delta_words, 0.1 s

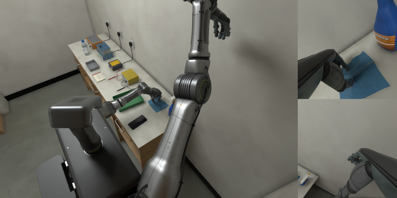R 258 411 732, 0 100 0, 83 0 56, 114, tips 18 -13 147, 25 124 148, 5 125 149, -15 125 145, -33 123 122. L 34 1162 1019, 0 100 0, -80 1 -59, 15, tips 18 -33 148, 18 -79 149, 8 -51 88, -12 -48 78, -25 -46 71. Camera 2038, -2 74 67, 100 3 0

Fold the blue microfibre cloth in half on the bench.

R right 0 tipaway 0t500500500 L right 13 down 1 near 19 tipaway 0 close 1t500500500i500500500m500500500r500501500l501500499
